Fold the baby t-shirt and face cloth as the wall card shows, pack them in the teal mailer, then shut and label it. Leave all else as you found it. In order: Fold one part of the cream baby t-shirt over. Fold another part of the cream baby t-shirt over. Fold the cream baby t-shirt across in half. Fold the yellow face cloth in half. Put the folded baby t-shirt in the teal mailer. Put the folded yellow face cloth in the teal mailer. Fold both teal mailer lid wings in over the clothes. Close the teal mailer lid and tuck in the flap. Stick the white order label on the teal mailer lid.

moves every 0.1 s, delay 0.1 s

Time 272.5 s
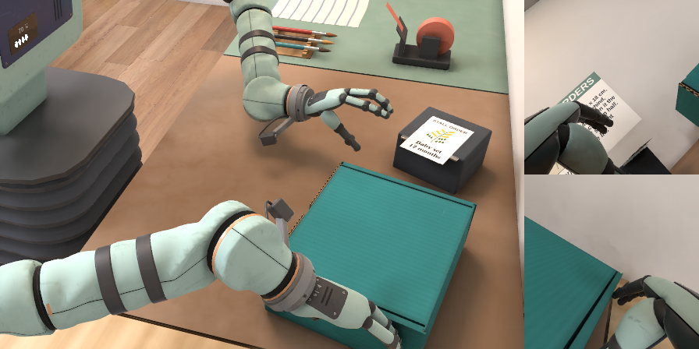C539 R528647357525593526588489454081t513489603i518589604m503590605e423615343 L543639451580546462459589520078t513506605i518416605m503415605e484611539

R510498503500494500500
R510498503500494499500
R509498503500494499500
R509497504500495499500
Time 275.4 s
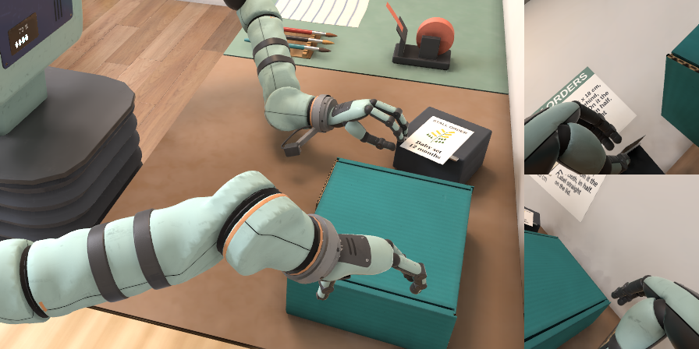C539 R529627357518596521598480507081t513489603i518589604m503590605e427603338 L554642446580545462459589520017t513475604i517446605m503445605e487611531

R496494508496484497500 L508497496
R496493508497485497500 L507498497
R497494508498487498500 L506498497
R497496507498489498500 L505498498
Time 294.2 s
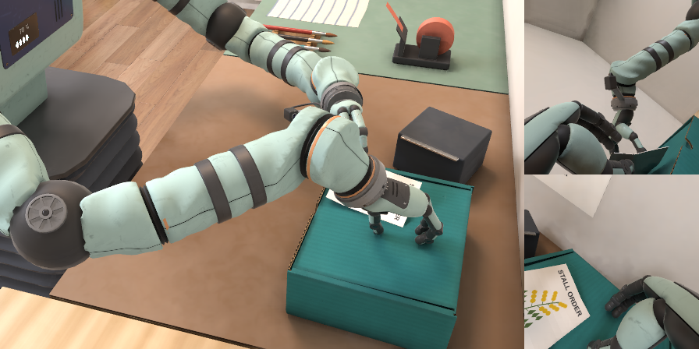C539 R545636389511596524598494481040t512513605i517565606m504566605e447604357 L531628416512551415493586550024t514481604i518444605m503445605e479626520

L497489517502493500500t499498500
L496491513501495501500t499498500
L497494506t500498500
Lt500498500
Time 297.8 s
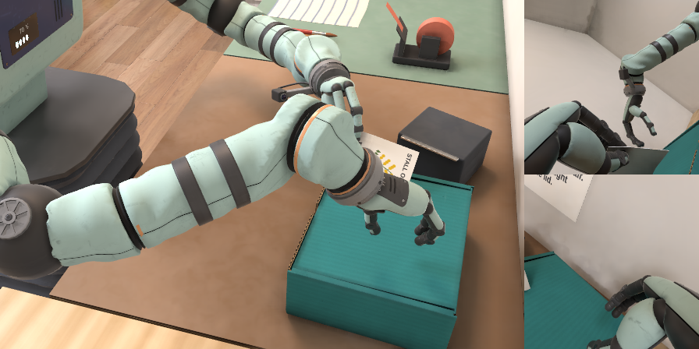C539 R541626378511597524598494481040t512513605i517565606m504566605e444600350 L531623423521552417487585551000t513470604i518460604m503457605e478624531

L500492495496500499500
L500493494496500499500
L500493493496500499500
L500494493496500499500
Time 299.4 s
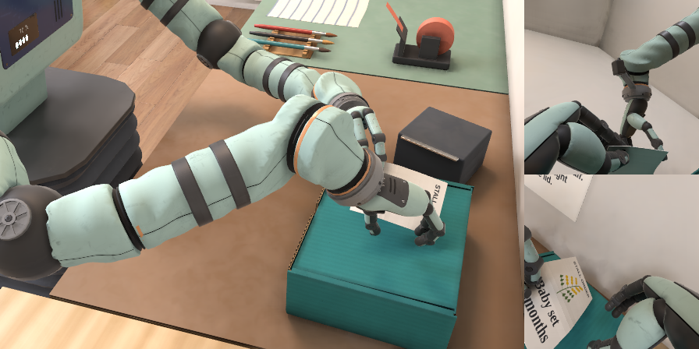C539 R541626378511596524598494481040t512513605i517565606m504566605e444600350 L535620400521538410492593537000t513470604i518460605m503457605e477627502

L499501500
L498502501501500500500
L498504501502500500500
L498505501503500500500
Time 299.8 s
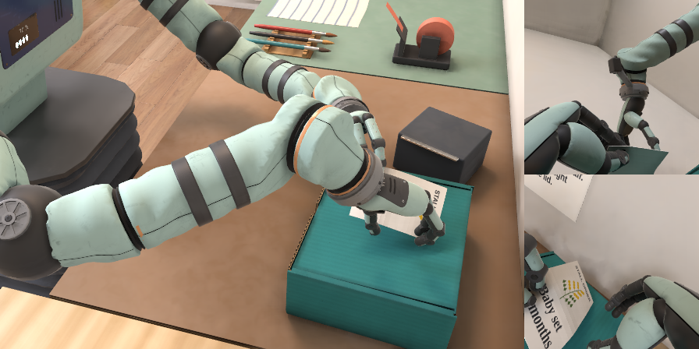C539 R541626378511596524598494481040t512513605i517565606m504566605e444600350 L535621399521538410491592538000t513470604i518460605m503457605e477627501

L498506501503500501500
L498506501502500501500
L498505501502500500500
L498504501503500500500
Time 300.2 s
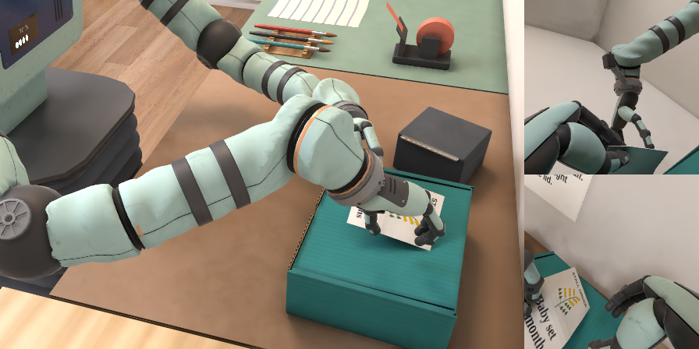C539 R541626378511596524598494481040t512513605i517565606m504566605e444600350 L535625399520542412490591541000t513470604i518460605m503457605e477627502

L498504502
L497503503502500501500
L497503503503500501500
L498503503
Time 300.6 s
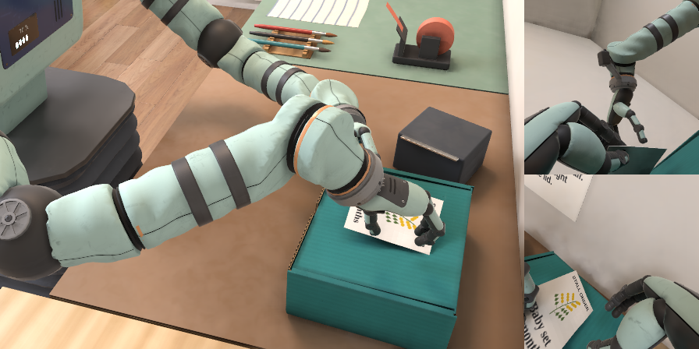C539 R541626378511596524598494481040t512513605i517565606m504566605e444600350 L534627400520546413490589545000t513470604i518460605m503457605e477627503

L498503503502500500500
L498503503502500500500
L498502504502500500500
L498501503502500501500
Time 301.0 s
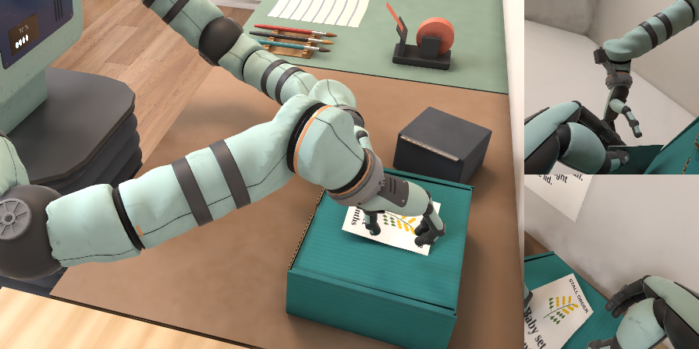C539 R541626378511596524598494481040t512513605i517565606m504566605e444600350 L534630401520549415489587548000t513470604i518460605m503457605e478627505

L499500502
hold
hold
L498498501
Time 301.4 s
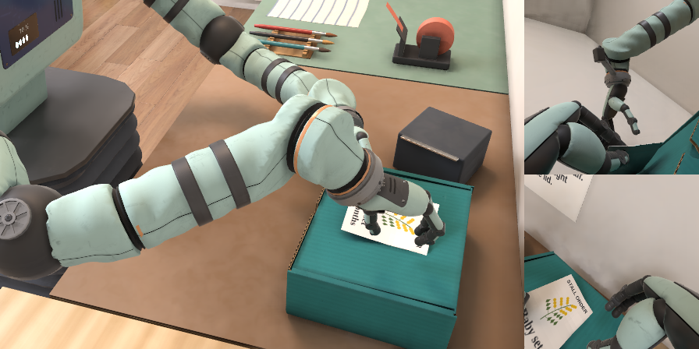C539 R541626378511596524598494481040t512513605i517565606m504566605e444600350 L534630401520550416489587549000t513470604i518460605m503457605e478627506

hold
Lm500500501
R500499503 Lt500499500i500501500m500500501
R501500506e503498503 Lt500501500i500499500m500499500
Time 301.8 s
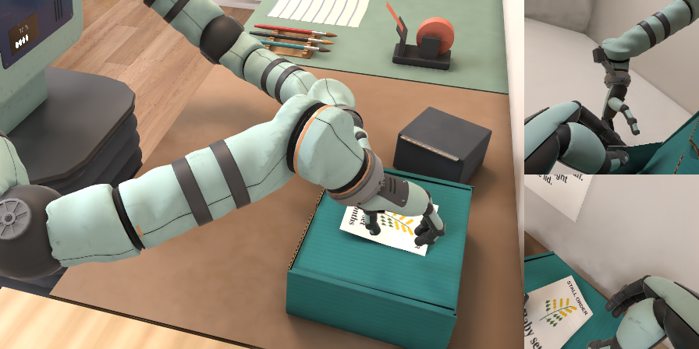C539 R541626378511596524598494481040t512513605i517565606m504566605e444600350 L533630401520550416489587549000t513470604i518460605m503457605e478627506

R501501509500501500500 Lt500502500i500499500m500499499
R501502510 Lt500502500i500497500m500498499
R502502511500501500500 Lt500503500i501493502m500497500
R502503510500502499500 Lt500506500i501489500m500492500
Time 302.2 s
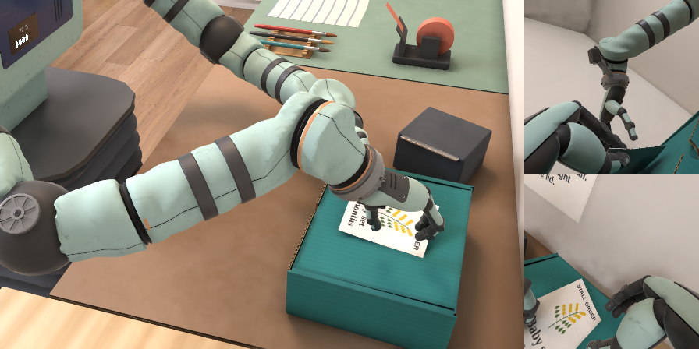C539 R542628382511596524598494480040t512513605i517565606m504566605e445600351 L533630401520550416489587549001t513472604i518461604m503455604e478627506

R501503510 Lt500507500i500488501m500492500
R501503510500501500500 Lt500506500i500488500
R501502508 Lt500505500i500493500m500497501
R501502505 Li500497500
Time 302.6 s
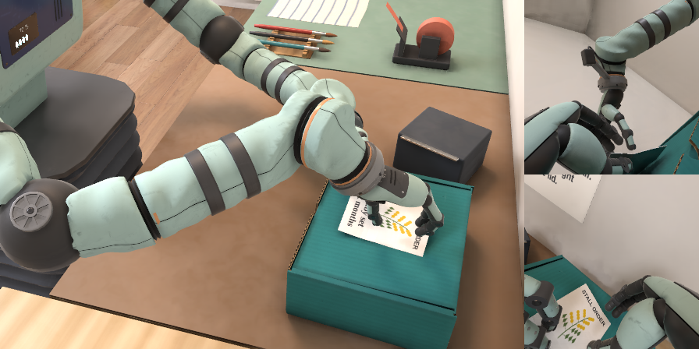C539 R543630386512596524597494478040t512513605i517565606m504566605e446601354 L533630401520550416489587549019t513479604i518448606m503447604e478627506

R500502504
R499502503
R499503502 Lt500499500
R499503502 L499498501
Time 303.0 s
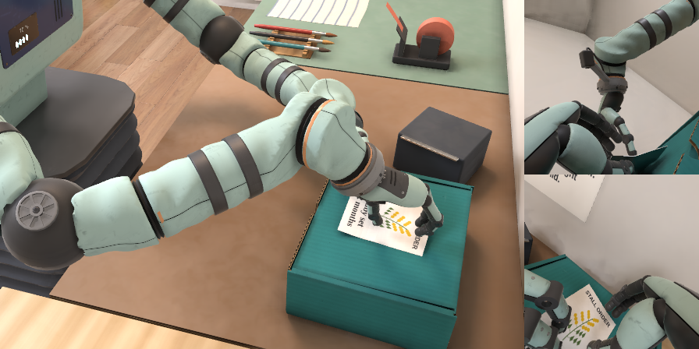C539 R544631387512596524597494478040t512513605i517565606m504566605e447602355 L533630401520550416489587549022t513481604i518446605m503446605e478627506

R499503502 Lt500498501
R499503502
R499503502 Lt500498500
R499503502
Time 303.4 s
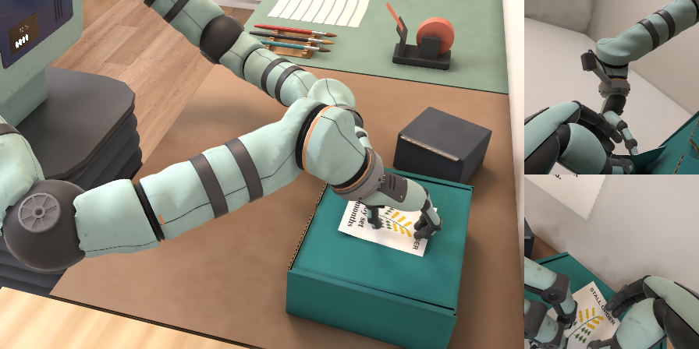C539 R544634388512596524597494478040t512513605i517565606m504566605e447603355 L533630401520550416489587549021t513480605i518446605m503446605e478627506

R499502502 Lt500498500
R499502502
R499501502
R499501501
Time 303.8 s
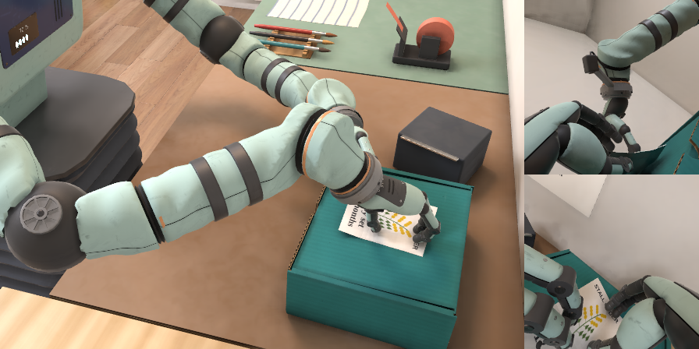C539 R544636388512596524597494478040t512513605i517565606m504566605e447604356 L533630401520550416489587549019t513478605i518446605m503446605e478627506

R499501501
Lt499500499
R499499501
hold
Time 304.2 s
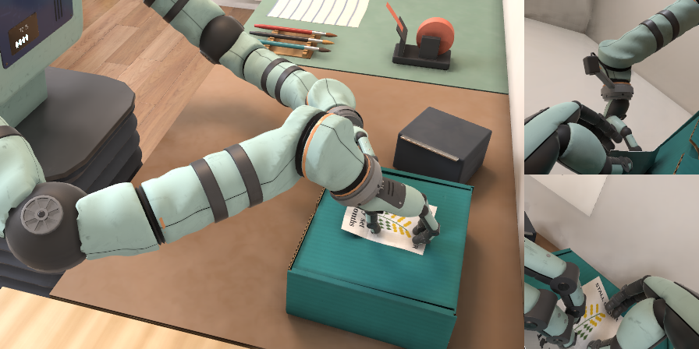C539 R544636388512596524597494478040t512513605i517565606m504566605e447604356 L533630401520550416489587549019t513478605i518446605m503446605e478627506

hold
hold
hold
R499499500500499500500 L498498500500499500500t501500500
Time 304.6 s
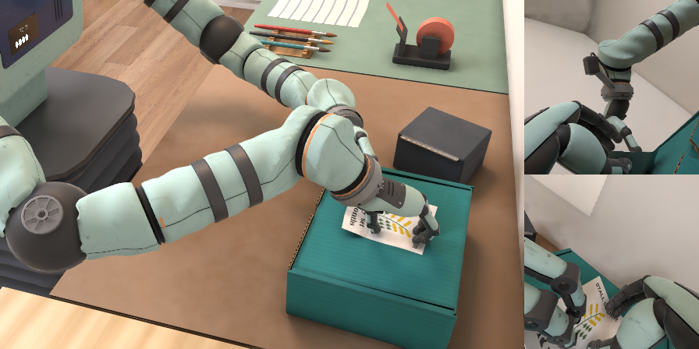C539 R544636388512596524597494478040t512513605i517565606m504566605e447604356 L533630401520550416489587549019t512478604i518446605m503446605e478627506

R499499500500498500500 L498498499500498500500
R499498500500497500500 L497498499500497500500
R500498500500497500500 L497498499500497500500
R500498500500497500500 L498498499500497499500
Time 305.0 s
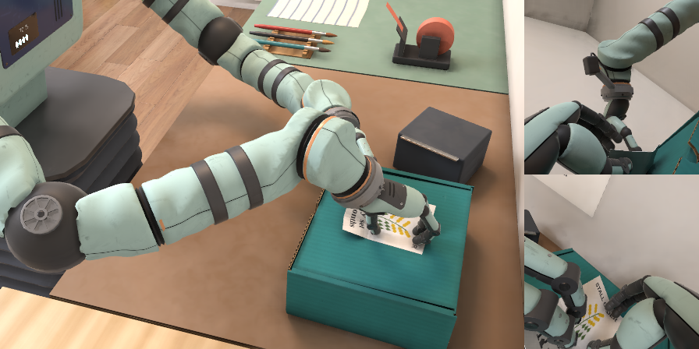C539 R544636388511596524598494481040t513513605i517565606m504566605e447604356 L533630401522550416487586548019t513478604i518446605m503446605e477627506

R499498500500497500500 L498498499500497500500
R499498500500498500500 L498498499500497500500
R499498500500498500500
L498498500500499500500t500500501
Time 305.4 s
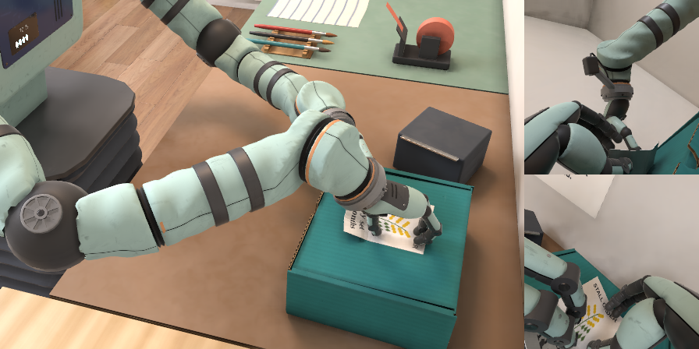C539 R544636388510596525599494485040t513513605i517565606m504566605e447604356 L533630400526550418485587548019t513478604i518446605m503446605e476628506

hold
hold
hold
hold
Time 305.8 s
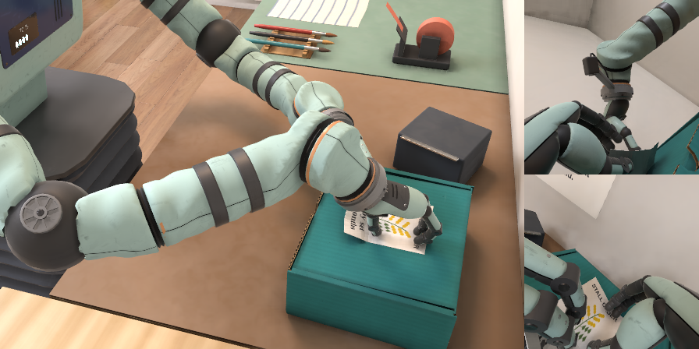C539 R544636388510596525599494486040t513513605i517565606m504566605e447604356 L533630400527550418485586548019t513478605i518446605m503446605e476629506

R499499501
R499500501 Lt500500499
hold
R499500500
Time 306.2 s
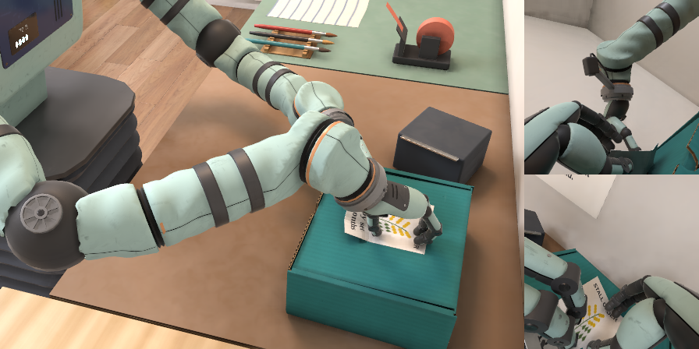C539 R544636388510596525599494486040t513513605i517565606m504566605e447604356 L533630400527550418485586548020t513479605i518446605m503446605e476629506

hold
R499501500
hold
hold
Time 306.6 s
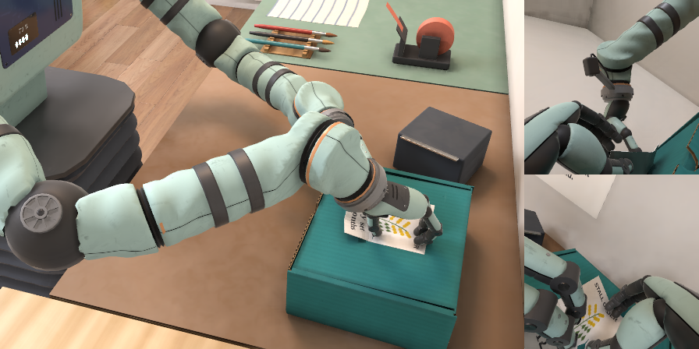C539 R544637388510596525599494486040t513513605i517565606m504565605e447604356 L533630400527550418485586548020t513479604i518446605m503446605e476629506

hold
hold
Rm499500501 Lt500499500
Lt500498500
L498498501
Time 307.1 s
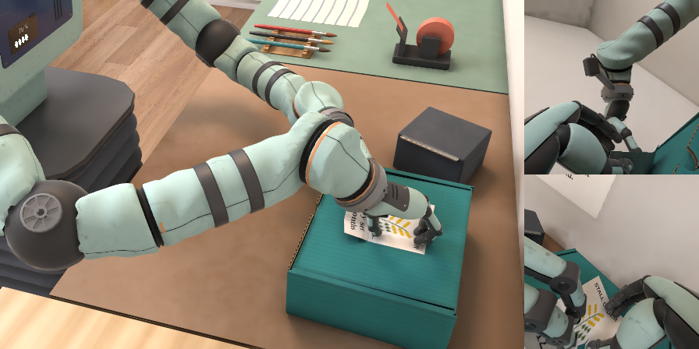C539 R544637388510596525599494486040t513513605i517565606m504566605e447604356 L533630400527550418485586548020t513479604i518446605m503446605e476629506

L498498502
L498499502
L498499503t500499500
R498501501500500500500 L498498503t500499500
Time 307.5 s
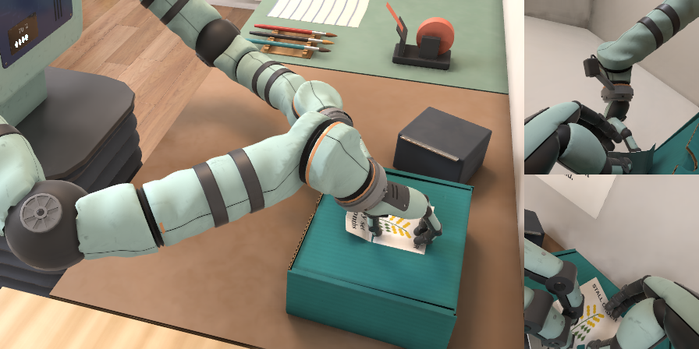C539 R544637388510596525599493486040t513513605i517565606m504565605e447604356 L532630400527550418485586548019t513478604i518446605m503446605e476629507

Rm499501501 L498498502t500498500
R499501500m499501500 L497498502t500498500
L497498503
L498498503t500499500
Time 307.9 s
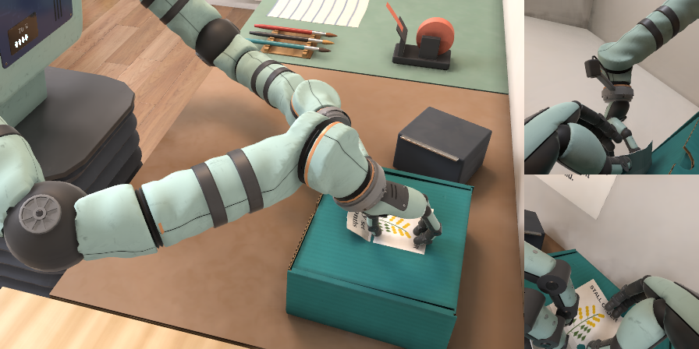C539 R544636388510596525599493486040t513513605i517565606m503566605e447604356 L531630401527550418485586548017t513476604i518446605m503446605e476629508

L498498503
L497499504
Rm500501501 L497499504
L497498504
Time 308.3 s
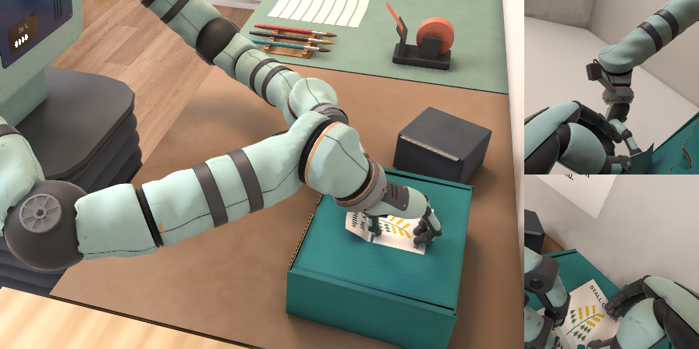C539 R544637388510596525599493486040t513513605i517565606m503566605e447604356 L531630402527550418485586548016t513475604i518446605m503446605e476629510

L497498504
L497498505
L497498506
Rm500501501 L496498506
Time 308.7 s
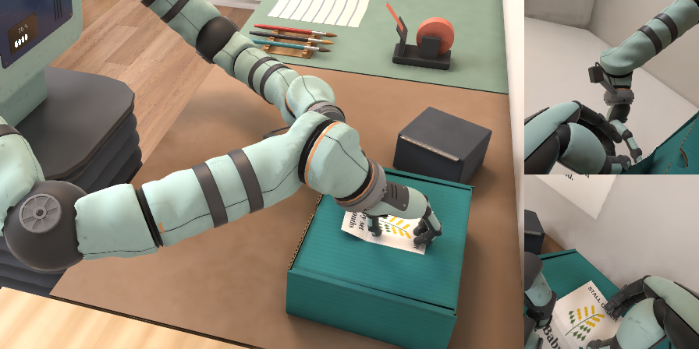C539 R544637388510596525599493486040t513513605i517565606m503566605e447604356 L530630404527550418485586548016t513475604i518446605m503446605e475630512

L496498506
L496498506
L497498505
L498498504
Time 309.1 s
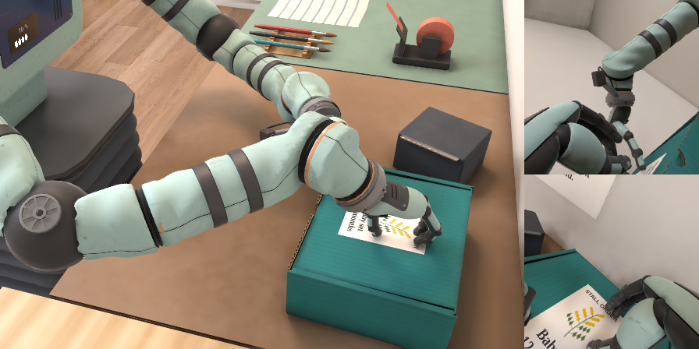C539 R544636388510596525599493486040t513513605i517565606m503566605e447604356 L528630407527550418485586548016t513475604i518446605m503446605e475630515

L498498503
L498498502
hold
hold
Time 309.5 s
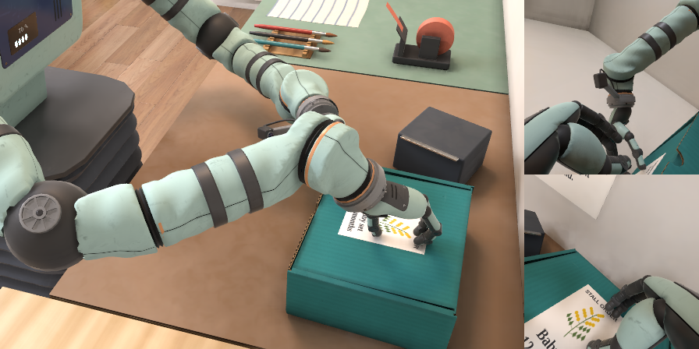C539 R544636388510596525599493486040t513513605i517565606m503566605e447604356 L527630408527550418485586548016t513475604i518446605m503446605e475630517

L499497504501499500500t500503500i500497500m500497500
L497494509t500508500i500491500m500491500
L495493511501499501500t500513500i500486500m500486500
R499501501500500500500t500500499 L495492512502498501500t500517500i500483500m500485500
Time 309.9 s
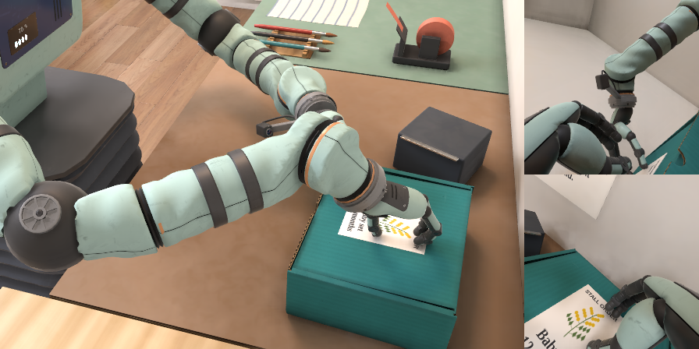C539 R544636388510596525599493486040t513513605i517565606m503565605e447604356 L527629410528551419484586549022t513478604i518443605m503443605e476629520

L495491513503498500500t500515500i500486500m500486500
R499501500500500499500 L495491515503498501500
L495490516503498501500
Rt500500501 L494490516503498501500
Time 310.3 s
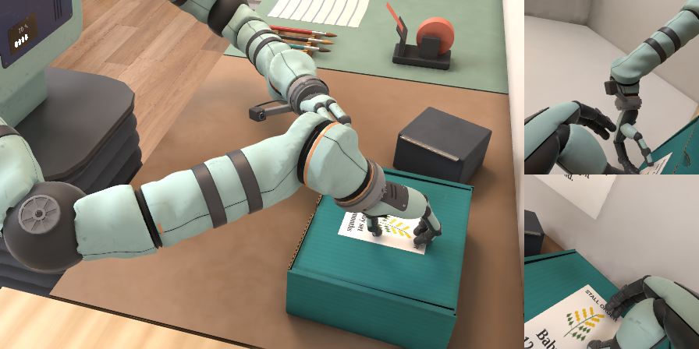C539 R544637388511596525599492486039t513513604i517565606m503565605e446604356 L525626416530554422481584551057t513495605i518426606m503426606e480622529

Rm500502500 L495491516503498501500e511476519
R498500501499500500500 L495492516503498501500e510475518
L495491517503498502500e508474518
L494491518504497502500e506473518
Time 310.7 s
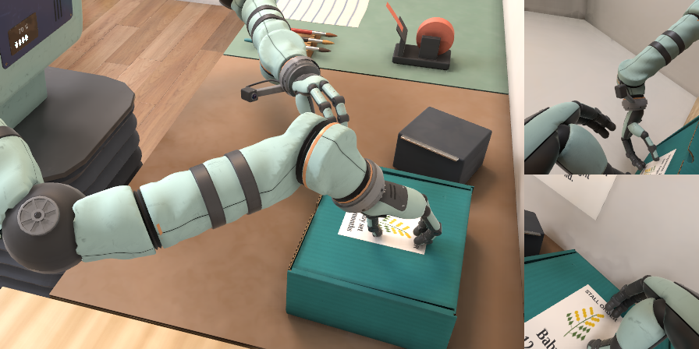C539 R544637388512596524599492486039t513514604i517565606m503566605e446604355 L523623422531558425478582554060t513497605i518425606m503425605e485611539

Rt500499500m500499500 L494491520505497502500
Rt500498500 L494491522505497503500
R499501501 L494491523506496504500
L494491524507495504500
